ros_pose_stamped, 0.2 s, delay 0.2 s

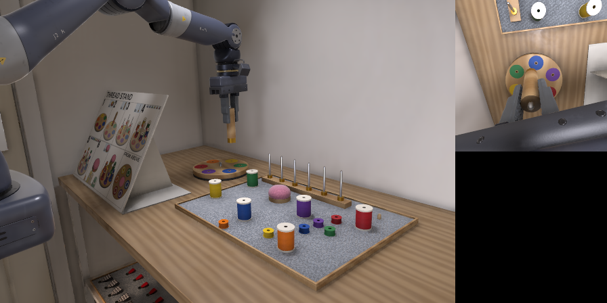R 713 25 177, 0 -1 -100, -100 -1 0, 24. Base. Camera -19 -650 333, 70 67 -25, 68 -73 -5
pose: {position: {x: 0.7129, y: 0.0249, z: 0.1768}, orientation: {x: 0.711, y: -0.703, z: 0.002, w: 0.001}}
gripper: {position: 0.0240}
base: {forward: 0.0000, left: 0.0000, turn_left: 0.000}

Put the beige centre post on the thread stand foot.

pose: {position: {x: 0.7143, y: 0.0377, z: 0.1691}, orientation: {x: 0.786, y: -0.618, z: 0.002, w: 0.003}}
gripper: {position: 0.0003}
base: {forward: 0.0001, left: 0.0002, turn_left: 0.000}
